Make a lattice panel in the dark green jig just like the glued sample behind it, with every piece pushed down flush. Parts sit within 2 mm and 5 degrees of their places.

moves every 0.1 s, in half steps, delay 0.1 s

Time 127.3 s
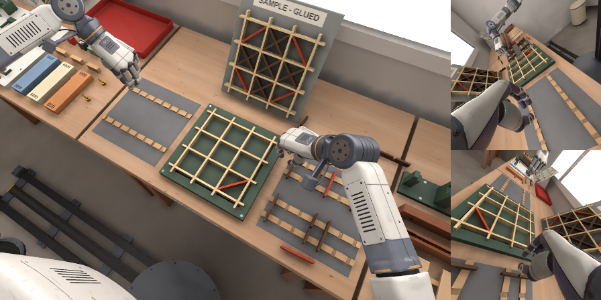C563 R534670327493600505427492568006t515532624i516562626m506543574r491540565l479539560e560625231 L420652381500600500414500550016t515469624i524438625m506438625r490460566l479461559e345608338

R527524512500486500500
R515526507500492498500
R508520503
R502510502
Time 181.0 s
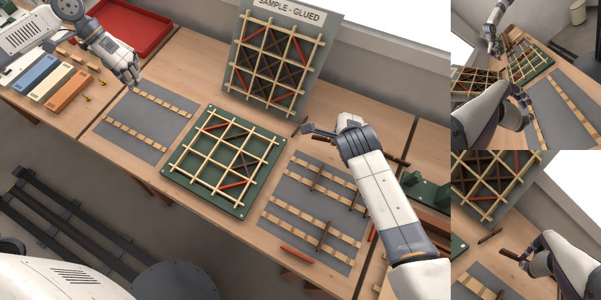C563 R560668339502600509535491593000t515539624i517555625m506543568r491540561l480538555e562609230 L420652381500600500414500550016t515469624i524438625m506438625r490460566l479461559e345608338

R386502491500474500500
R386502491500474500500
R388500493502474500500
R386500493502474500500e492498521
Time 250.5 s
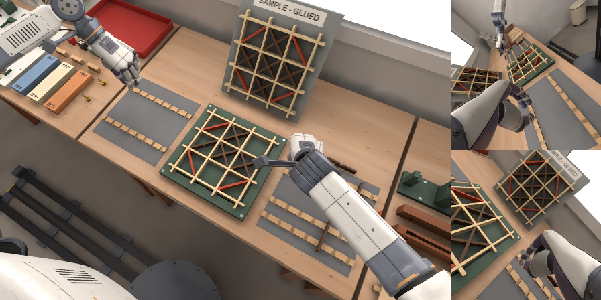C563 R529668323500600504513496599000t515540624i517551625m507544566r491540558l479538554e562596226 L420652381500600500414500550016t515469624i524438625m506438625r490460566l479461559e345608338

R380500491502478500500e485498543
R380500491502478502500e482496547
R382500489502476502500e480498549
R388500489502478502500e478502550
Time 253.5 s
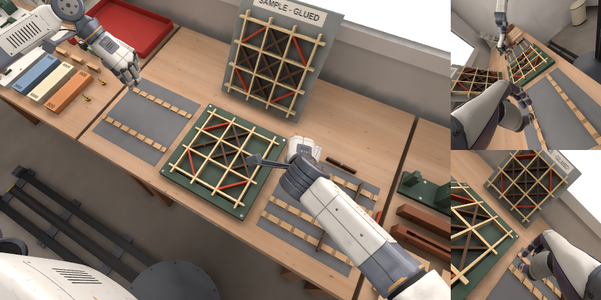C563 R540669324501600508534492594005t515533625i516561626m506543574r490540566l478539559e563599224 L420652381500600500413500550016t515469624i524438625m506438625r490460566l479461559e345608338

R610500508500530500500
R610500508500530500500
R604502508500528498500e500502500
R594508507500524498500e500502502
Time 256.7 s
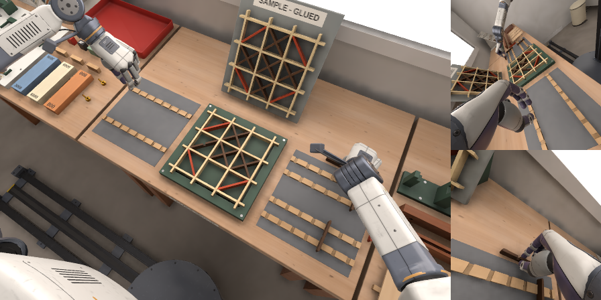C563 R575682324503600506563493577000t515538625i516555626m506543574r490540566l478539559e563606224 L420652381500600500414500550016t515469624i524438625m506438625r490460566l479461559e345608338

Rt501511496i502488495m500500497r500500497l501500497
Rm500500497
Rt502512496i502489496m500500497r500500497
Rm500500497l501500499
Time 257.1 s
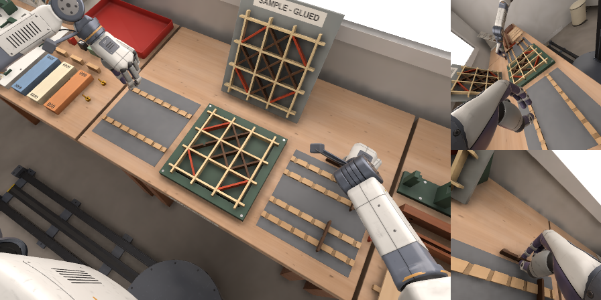C563 R575682324503600506563493577000t515538624i516554625m506544572r490540563l479539557e563606224 L420652381500600500414500550016t515469624i524438625m506438625r490460566l479461559e345608338

Rl501499499
Rl501499499
Rl501499499
Rl501500499
Rt501511497
hold
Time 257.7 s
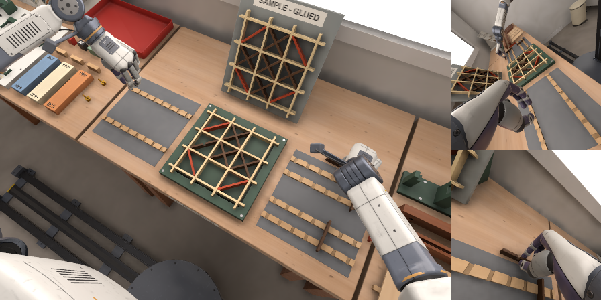C563 R575682324503600506563493577000t515538624i516554626m506544569r490540561l480538555e563606224 L420652381500600500414500550016t515469624i524438625m506438625r490460566l479461559e345608338

hold
hold
hold
R502496500
R502490500
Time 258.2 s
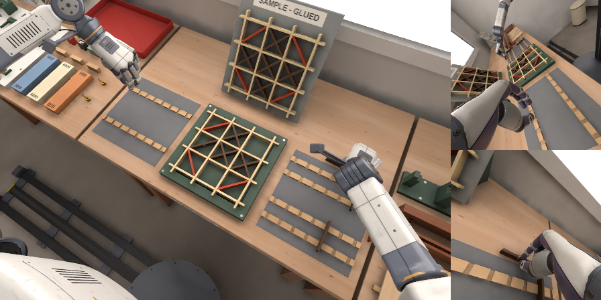C563 R575682324503600506563493577000t515539625i516555626m506544569r490540561l480538555e563606224 L420652381500600500414500550016t515469624i524438625m506438625r490460566l479461559e345608338

R500476500
R494462500
R478444498500496500500e501472490
R456436497500492498500e501468484
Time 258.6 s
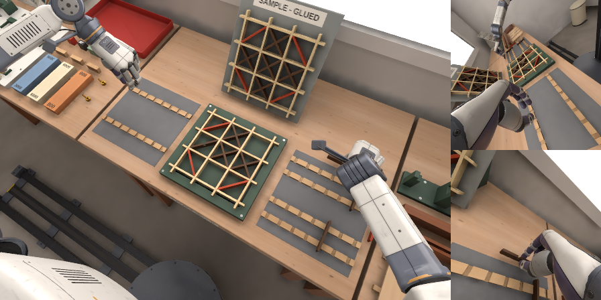C563 R574675324504600506563493577000t515539625i516555626m506544569r490540561l480538555e563603223 L420652381500600500414500550016t515469624i524438625m506438625r490460566l479461559e345608338

R426452494500482500500e501474486
R402474495500474500500e501486490
R388492493500468500500e498490502
R384498493502468500500e498494506
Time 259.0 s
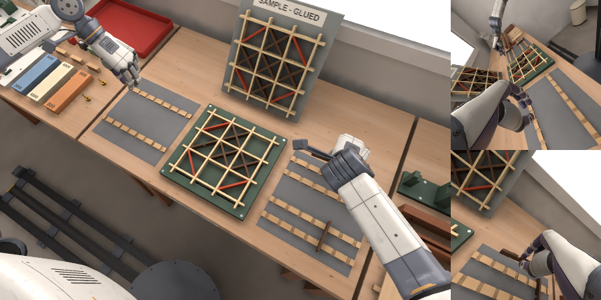C563 R557668323503600507550492586000t515539625i516555626m506544569r490540561l480538555e563599221 L420652381500600500413500550016t515469624i524438625m506438625r490460566l479461559e345609338

R382500493502468502500e497496510
R380500493500468502500e494496520
R382502493500468500500e494498524
R382500493500466500500e492500529
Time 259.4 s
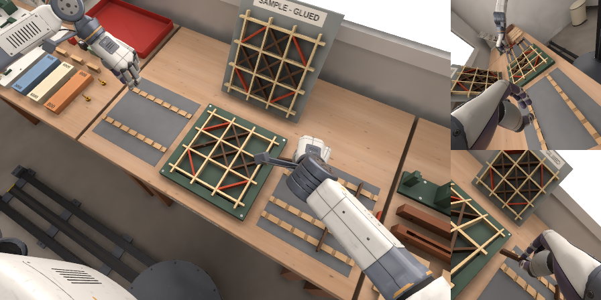C563 R533668323502600508530491595000t515539625i516555626m506544569r490540561l480538555e562598224 L420652381500600500414500550016t515469624i524438625m506438625r490460566l479461559e345608338

R384500491500468502500e489500533
R384500493502468502500e485496541
R382500493502468502500
R382500493500466500500
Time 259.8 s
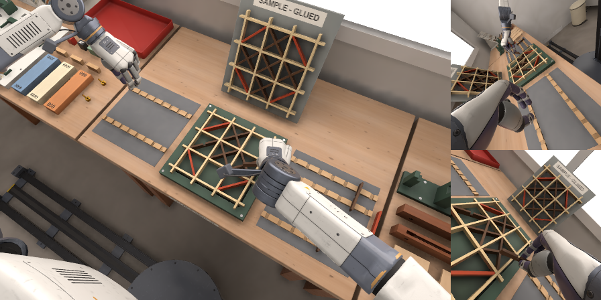C563 R510668322499600509509491599000t515539625i516555626m506544569r490540561l480538555e560598232 L420652381500600500414500550016t515469624i524438625m506438625r490460566l479461559e345609338

R390500492500468500500
R400504492500472502500e478502548
R416508494502480502500e479502544
R430514495500486502500e479510543
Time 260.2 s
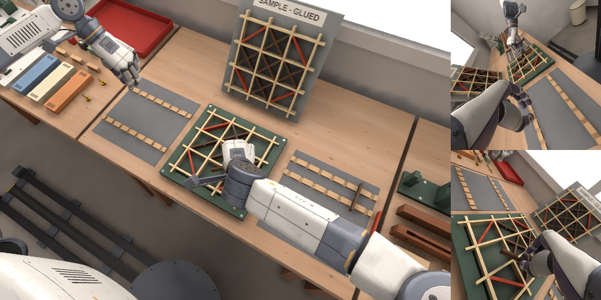C563 R490669321497600509490491599000t515539625i516555626m506544569r490540561l480538555e556598242 L420652381500600500414500550016t515469624i524438625m506438625r490460566l479461559e345608338

R450520496e483518533
R470522500e490518523
R486518501
R496512500
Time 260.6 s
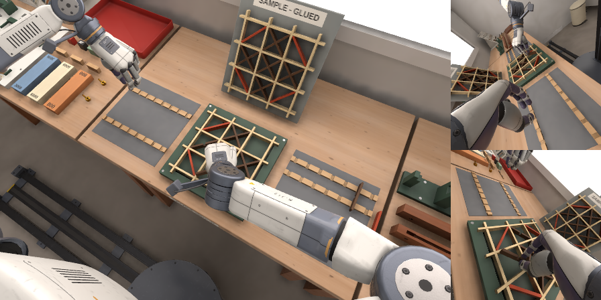C563 R483672321496600509487491599000t515539625i516555626m506544569r490540561l480538555e554601247 L420652381500600500414500550016t515469624i524438625m506438625r490460566l479461559e345608338

hold
R500502500
hold
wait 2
R500498498503500492500
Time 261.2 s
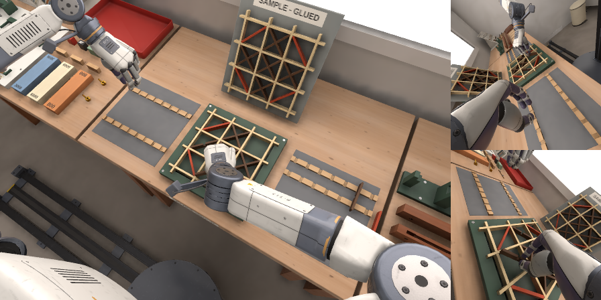C563 R483673321496600509487491599000t515539625i516555626m506544569r490540561l480538555e554602247 L420652381500600500414500550016t515469624i524438625m506438625r490460566l479461559e345608338

R500498498505500484500
R498500500505500486500
R498504500
R500506500
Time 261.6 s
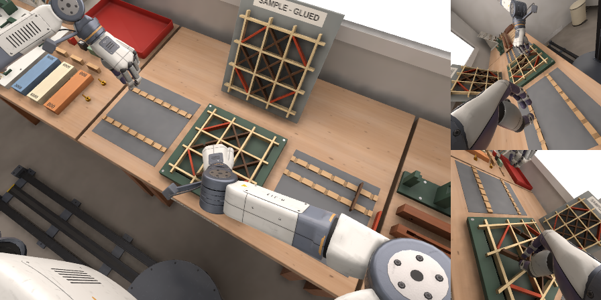C563 R483673321504599511487489599000t515539625i516555626m506544569r490540561l480538555e552602249 L419652381500600500413500550016t515469624i524438625m506438625r490460566l479461559e345608338

R500506498
R498506500
R496506498
R496506500
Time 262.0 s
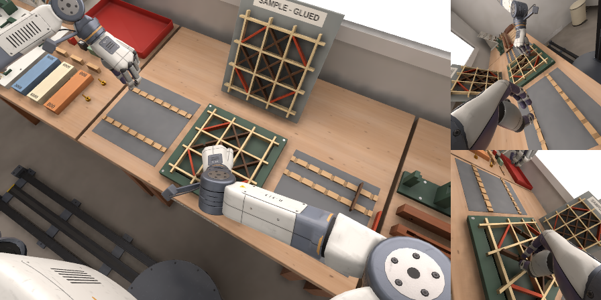C563 R483675320504599511487489599000t515539625i516555626m506544569r490540561l480538555e552603250 L420652381500600500414500550016t515469624i524438625m506438625r490460566l479461559e345608338

R498508500
R502508500498500504500
R504508500497500508500
hold
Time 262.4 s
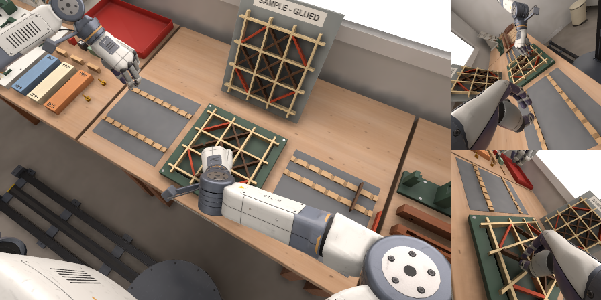C563 R482676320502599510487490599000t515539624i516555626m506544569r490540561l480538555e553604249 L420652381500600500414500550016t515469624i524438625m506438625r490460566l479461559e345608338

hold
hold
hold
hold
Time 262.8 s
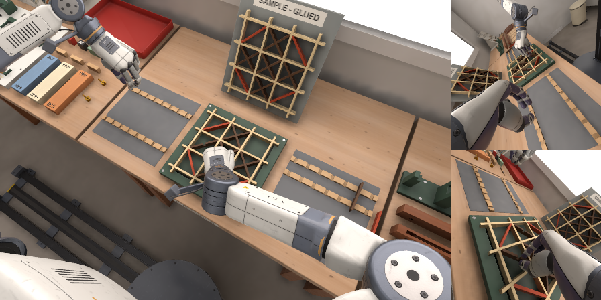C563 R483676320500599510487490599000t515539625i516555626m506544569r490540561l480538555e553604249 L420652381500600500414500550016t515469624i524438625m506438625r490460566l479461559e345608338

R502504500500500504500
R502510500497500508500
R504514500
R502514500
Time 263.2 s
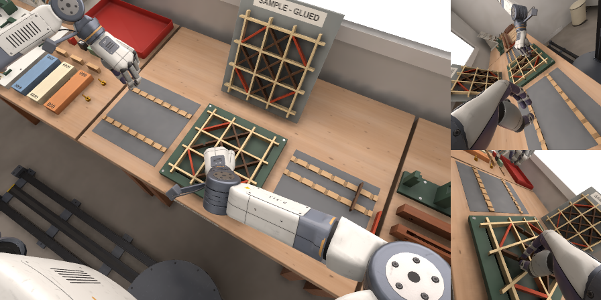C563 R483677320497600509487490599000t515539625i516555626m506544569r490540561l480538555e554606248 L420652381500600500414500550016t515469624i524438625m506438625r490460566l479461559e345608338

hold
hold
hold
Rt501508497i501491497l500500499
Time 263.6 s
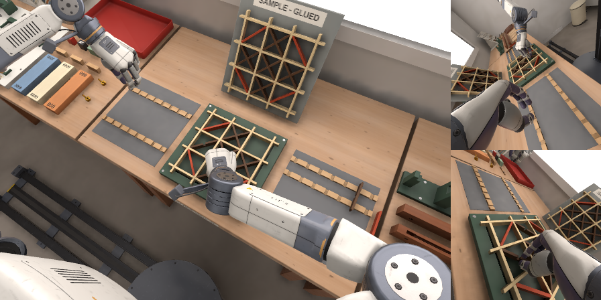C563 R483679320497600509487491599000t515539625i516555626m506544569r490540561l480538555e554606248 L420652381500600500414500550016t515469624i524438625m506438625r490460566l479461559e345608338

Rt500503499i500497499l500500499
Rt500499500i500501500l500500501
Rt500497500i500503500l500500501
Rt500495500i500505500
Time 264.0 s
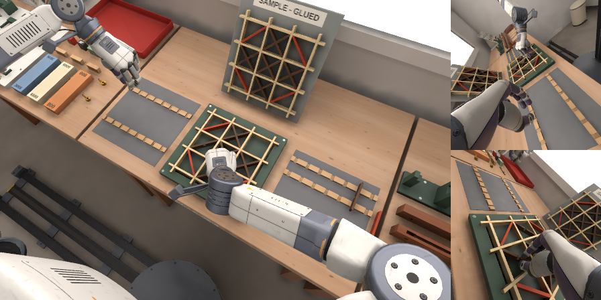C563 R483679320497600509487490599000t514537625i516556626m506544569r490540561l479538555e554606248 L420652381500600500414500550016t515469624i524438625m506438625r490460566l479461559e345608338

Rt500494500i499506500m500500502r500500502l500500502
Rt500496500m500499503
Ri499502500m500499503r500500502
Rt501500500m500500502r500500502l501500502
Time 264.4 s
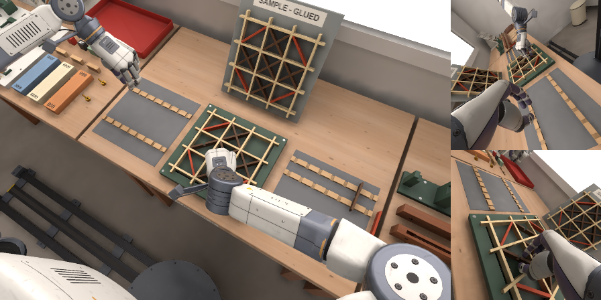C563 R483679320497600509487490599006t514532625i515562626m506543571r490540563l479538557e554606248 L420652381500600500414500550016t515469624i524438625m506438625r490460566l479461559e345608338

R500496500m500500502r500500502
R500490500m500501502r500500502
R502478500l500501501
R508466495e505466488
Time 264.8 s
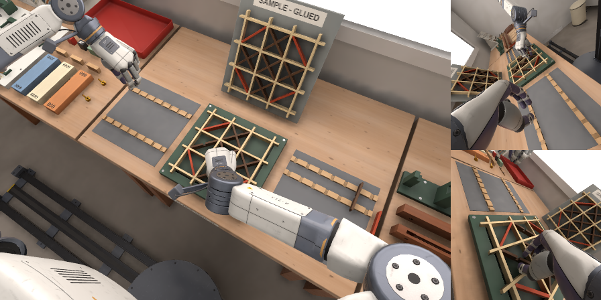C563 R483677320497600509487490599006t515532625i515562626m507543574r490540566l479538559e554605247 L420652381500600500414500550016t515469624i524438625m506438625r490460566l479461559e345608338

R529458484500494500500l500501501
R552458472500486500500
R577474458500476500500
R594488449498470500500
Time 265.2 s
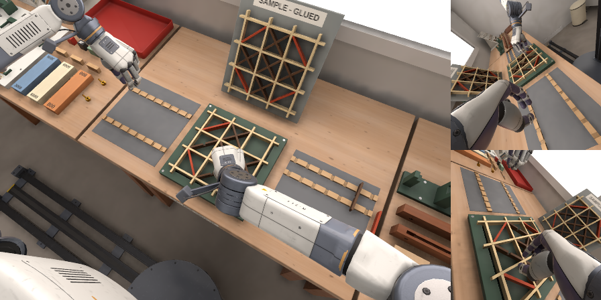C563 R492670315497600509479490597006t515532625i515562626m507544574r490540566l479539560e559597235 L419652381500600500413501550016t515469624i524438625m506438625r490460566l479461559e345608338

R598498449498468500500e528456392
R592498453498468500500e513452411
R586500456500470500500
R577498462500474500500e514504421
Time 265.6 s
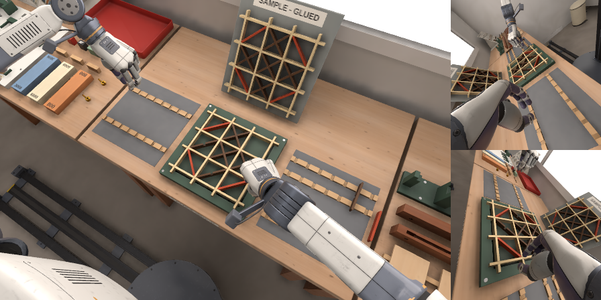C563 R510669305495600507459491591006t515532625i515562626m507544574r490540566l479539560e562589216 L420652381500600500413501550016t515469624i524438625m506438625r490460566l479461559e345609338

R577500462500476500500e518548417
R584502456498470498500e519570411
R594502449498466498500e510566417
R600500445500464500500e501546428
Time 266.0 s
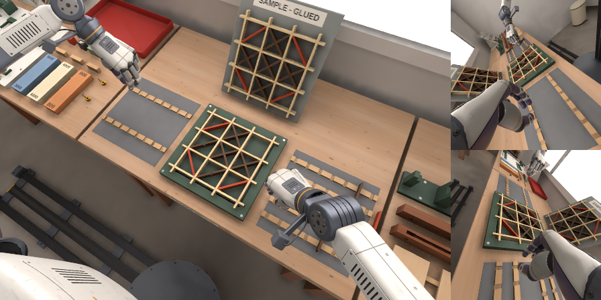C563 R526669296495600506443492582006t515532625i515562626m507544574r490540566l479539560e565600200 L420652381500600500413500550016t515469624i524438625m506438625r490460566l479461559e345608338

R600500445500464500500e498528444
R594500449500466500500
R588502455498468498500
R575512462498474498500
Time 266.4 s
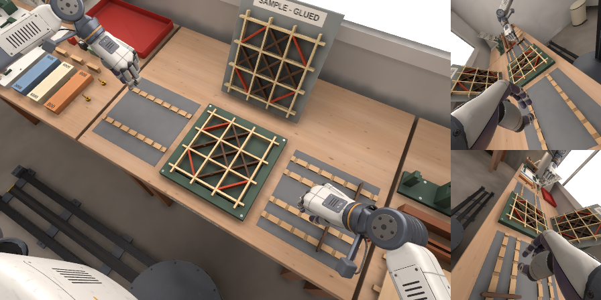C563 R545670285493600505426491567006t515532625i515562626m507544574r490540566l479539560e564605190 L420652381500600500413500550016t515469624i524438625m506438625r490460566l479461559e345609338

R563516469498482498500
R540524479498490500500
R523526488
R508522495
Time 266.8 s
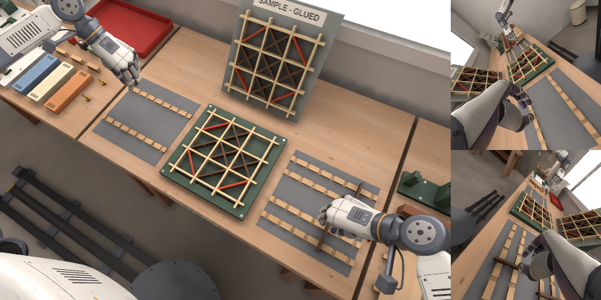C563 R554673281493600504421492560006t515532625i515562626m507544574r490540566l479539560e564607190 L420652381500600500413500550016t515469624i524438625m506438625r490460566l479461559e345609338

R504514498
hold
hold
hold
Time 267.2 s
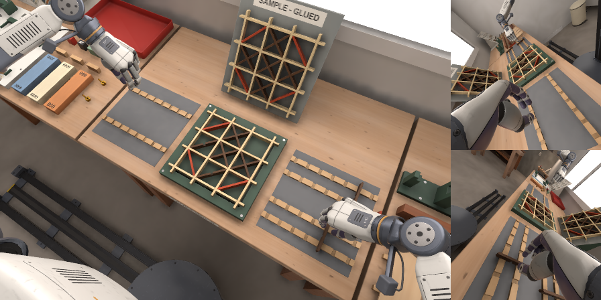C563 R554675280493600504421492560006t515532625i515562626m507544574r490540566l479539560e564608190 L420652381500600500414500550016t515469624i524438625m506438625r490460566l479461559e345609338

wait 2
R498512500
R498522500
R500526498
R502522500e500500504
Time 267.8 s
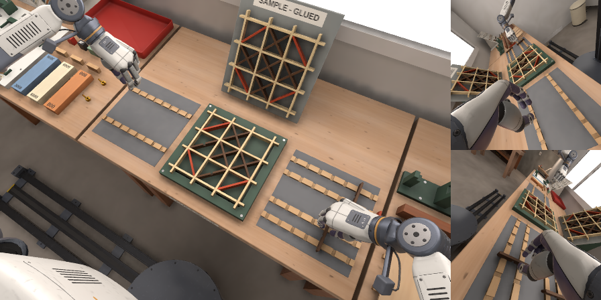C563 R554678280493600504421492560006t515532625i515562626m507544574r490540566l479539560e565609191 L420652381500600500414500550016t515469624i524438625m506438625r490460566l479461559e345609338

R500516500e500496504
R500510500
R500506500
hold
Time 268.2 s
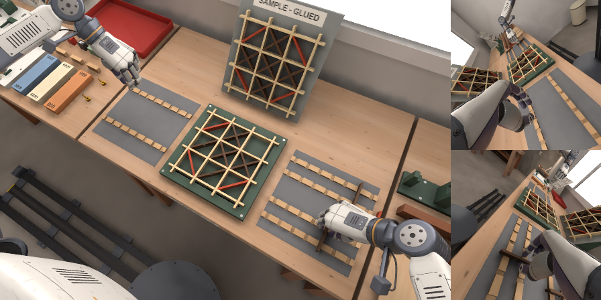C563 R554681280493600504421492560006t515532625i515562626m507544574r490540566l479539560e565608192 L420652381500600500414500550016t515469624i524438625m506438625r490460566l479461559e345609338

hold
Rt500506500i501493500
hold
Ri501492500
Rt500506500i501493499
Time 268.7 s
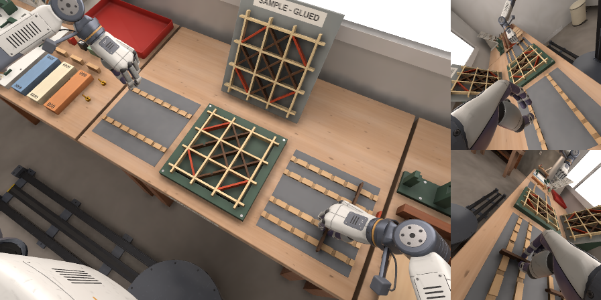C563 R554681280493600504421492560000t515536625i516556626m507544574r490540566l479539560e565608192 L420652381500600500414500550016t515469624i524438625m506438625r490460566l479461559e345609338

Rt500502499i501496499
Rt500506498i501493498m500500499r500500499l500500499
Rt501511496i502490496m500500497r500500497l500500497
Rt501512496i502488496l501500497
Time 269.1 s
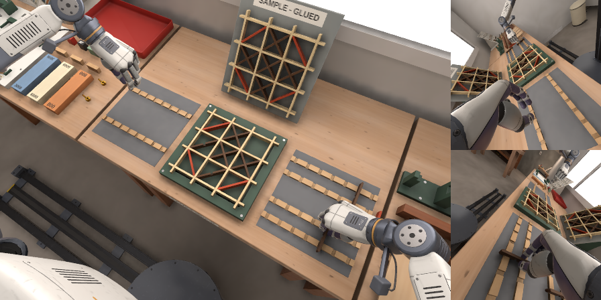C563 R554681280493600504421492560000t515537625i516554626m507544573r490540565l479539559e565608192 L420652381500600500414500550016t515469624i524438625m506438625r490460566l479461559e345609338

Rt501513496m500500497r500500497
Rm500500497r500500498
Ri501488495l501499499
Rl501499499
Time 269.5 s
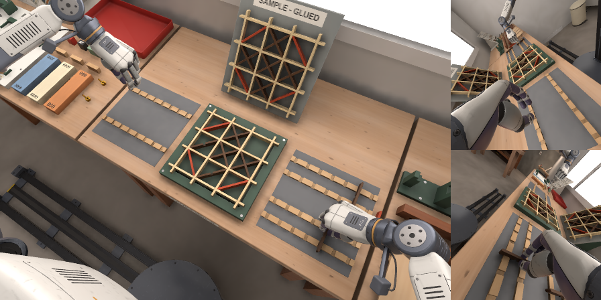C563 R554681280493600504421492560000t515538624i516554626m507544569r490540562l479539556e565608192 L420652381500600500413500550016t515469624i524438625m506438625r490460566l479461559e345609338

Rl501499499
Rt501509497l501499498
hold
hold
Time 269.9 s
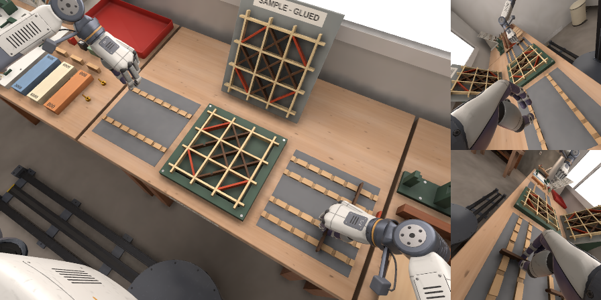C563 R554681280493600504421492560000t515538624i516554626m507544569r490540561l480538555e565608192 L420652381500600500413500550016t515469624i524438625m506438625r490460566l479461559e345609338

R500500500
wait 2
R500496500
R500490500
R498474500
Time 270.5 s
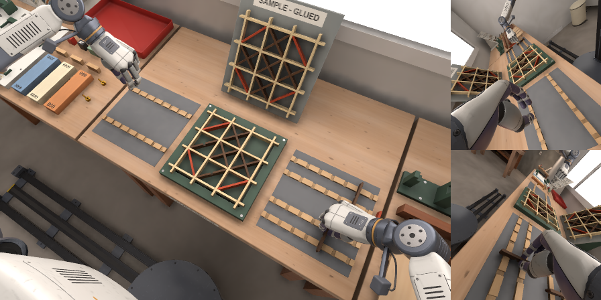C563 R554680280493600504421492560000t515537624i516553626m507544569r490540561l480538554e565608191 L420652381500600500414500550016t515469624i524438625m506438625r490460566l479461559e345609338

R494460504
R475446514500496500500
R452444526500488500500
R423458542500478500500e504480552
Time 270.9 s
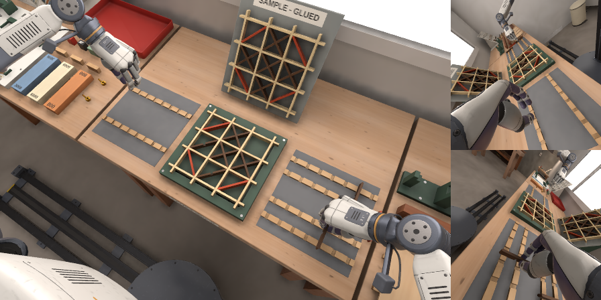C563 R549671283493600504419492558000t515537625i516553626m507544569r490540561l480538554e565606192 L420652381500600500414500550016t515469624i524438625m506438625r490460566l479461559e345609338

R406480553500470500500e504484579
R395496558500466500500e501486592
R393500558500466500500e497492598
R391500558500466500500e490494604
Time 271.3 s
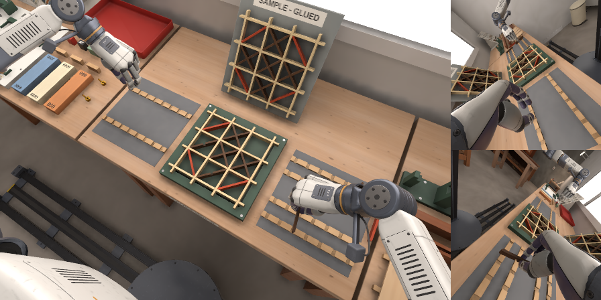C563 R530668294493600502408493539000t515537625i516553626m507544569r490540561l480538554e565603208 L420652381500600500414500550016t515469624i524438625m506438625r490460566l479461559e345608338

R391500560500466500500e481494613
R391502560500464500500e473498616
R393500560500464500500e465498614
R393500558500466500500e457502611
